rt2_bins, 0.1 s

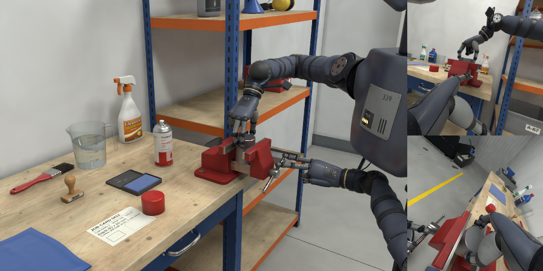R 387 -245 1033, 0 0 -100, 71 70 0, 53, tips 15 12 124, 24 81 126, 7 81 125, -10 43 56, -22 42 51. L 198 -213 928, 19 -86 -47, -89 5 -45, 96, tips 15 12 123, 27 -137 104, -12 -155 96, -9 -33 67, -20 -34 63. Camera 692 804 1458, -15 -92 -35, -99 16 -1

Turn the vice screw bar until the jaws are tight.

0 128 128 128 128 128 128 153 128 128 128 128 128 128 128 128 128 128 128 128 128 128 128 126 126 131 128 128 128 0 128 128 128 128 128 128 129 128 128 128 128 128 128 128 128
